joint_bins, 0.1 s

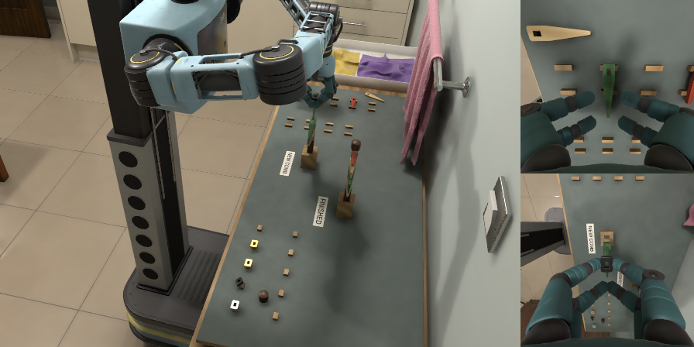R joints 104 8 -94 100 103 -85 87, 364 56 244, 0 -1 -100, 100 6 0, 10, tips 19 -14 131, 19 12 131, -19 6 128, -19 -5 128. L joints 63 93 -96 123 -109 62 38, 316 382 38, 0 0 -100, 100 5 0, 27, tips 19 22 109, 19 -21 109, -19 -22 109, -19 22 109. Torso joints 712. Base. Camera 527 -1064 976, -20 73 -66, 96 27 2

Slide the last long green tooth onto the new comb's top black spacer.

129 128 125 128 129 131 128 0 128 128 128 128 128 128 128 128 128 128 128 128 128 128 128 128 128 128 128 62 128 128 128 128 128 128 128 128 128 128 128 128 128 128 128 128
